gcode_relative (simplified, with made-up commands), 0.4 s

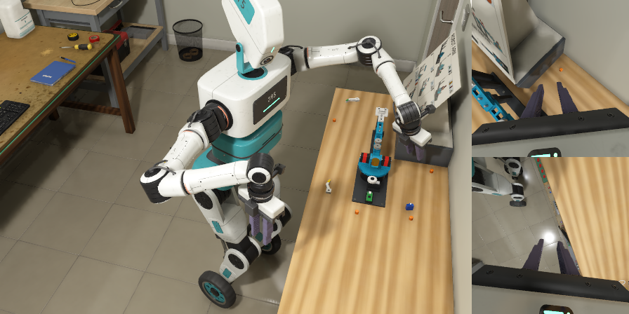R 400 -420 1064, 0 0 -100, 98 -17 0, 35. L 588 288 954, 13 41 -90, 95 -32 -1, 35. Base. Camera 882 -1102 2110, -47 58 -67, 79 61 -4

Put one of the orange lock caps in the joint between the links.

T2 G91 G1 X46.1 Y25.8 Z-43.8 A2.7 B-0.8 C-4.6 S35.2
